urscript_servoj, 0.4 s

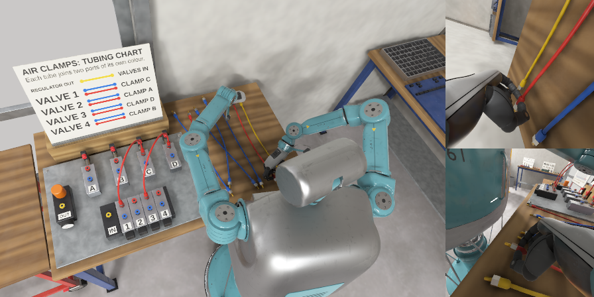R joints 118 23 -132 110 -24 41 126, 308 -47 23, -49 -12 -87, -18 98 -3, 1, tips 18 35 106, 18 58 107, 7 44 63. L joints 86 13 -79 54 73 -43 -44, 721 58 26, 47 17 -86, -29 96 3, 1, tips 17 -35 106, 19 -58 108, 7 -44 64. Torso joints 235. Base. Camera -130 386 1125, 47 -19 -86, -17 -98 12
servoj([2.0544, 0.3970, -2.3023, 1.9218, -0.4236, 0.7122, 2.1960]) # right
rq_move(252) # right
set_thumb([0.018, 0.035, 0.106]) # right
set_index([0.018, 0.058, 0.107]) # right
set_middle([0.007, 0.044, 0.063]) # right
servoj([1.5079, 0.2344, -1.3729, 0.9443, 1.2705, -0.7549, -0.7649]) # left
rq_move(252) # left
set_thumb([0.017, -0.035, 0.106]) # left
set_index([0.019, -0.058, 0.108]) # left
set_middle([0.007, -0.044, 0.064]) # left
set_torso([0.235])
set_base([0.000, 0.000, 0.0000])

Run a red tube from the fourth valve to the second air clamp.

servoj([2.1214, 0.4374, -2.2218, 1.9561, -0.4334, 0.7304, 2.1377]) # right
rq_move(255) # right
set_thumb([0.018, 0.042, 0.102]) # right
set_index([0.020, 0.051, 0.103]) # right
servoj([1.5432, 0.2737, -1.3053, 0.9898, 1.3121, -0.8149, -0.6446]) # left
rq_move(254) # left
set_thumb([0.018, -0.043, 0.102]) # left
set_index([0.020, -0.049, 0.103]) # left
